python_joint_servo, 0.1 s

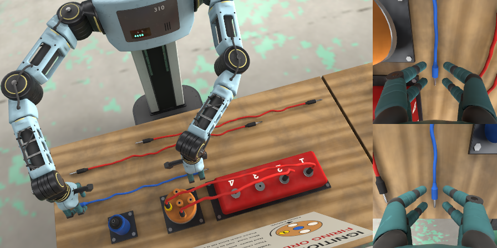R joints 81 51 -95 61 91 -77 11, 561 -403 845, -1 0 -100, 100 0 -1, 30, tips 19 -23 131, 19 23 131, -19 23 132, -19 -23 131. L joints 70 1 -74 50 65 -89 47, 562 8 846, 0 0 -100, -100 0 0, 30, tips 19 23 131, 19 -23 131, -19 -23 132, -19 23 131. Torso joints 682. Base. Camera 907 -48 1878, -45 7 -89, 27 96 -6
right.servo_j([1.412, 0.886, -1.653, 1.070, 1.585, -1.343, 0.185])
right.gripper.move(0.030)
right.move_thumb(0.019, -0.023, 0.131)
right.move_index(0.019, 0.023, 0.131)
right.move_middle(-0.019, 0.023, 0.132)
right.move_ring(-0.019, -0.023, 0.131)
left.servo_j([1.229, 0.018, -1.289, 0.879, 1.136, -1.548, 0.816])
left.gripper.move(0.030)
left.move_thumb(0.019, 0.023, 0.131)
left.move_index(0.019, -0.023, 0.131)
left.move_middle(-0.019, -0.023, 0.132)
left.move_ring(-0.019, 0.023, 0.131)
torso.move(0.682)
base.move(0.000, 0.000, 0.000)

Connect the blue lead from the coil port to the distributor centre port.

right.servo_j([1.412, 0.886, -1.653, 1.072, 1.584, -1.343, 0.188])
right.move_index(0.019, 0.022, 0.131)
right.move_middle(-0.019, 0.023, 0.131)
left.servo_j([1.228, 0.025, -1.288, 0.887, 1.136, -1.549, 0.817])
left.move_middle(-0.019, -0.023, 0.131)
left.move_ring(-0.019, 0.022, 0.131)
